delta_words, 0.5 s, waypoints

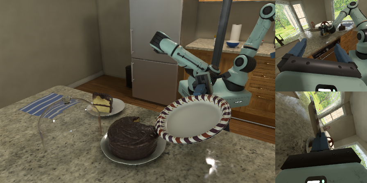R 227 337 690, -50 8 -86, -31 -95 10, 4. L 702 246 948, -90 7 -43, -37 40 84, 94. Camera 532, -1 42 91, 100 2 0

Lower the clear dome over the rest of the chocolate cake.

R right 57 down 82 near 26 tipaway 12 ccw 2 tipleft 14 close 4 L right 0 tipaway 0
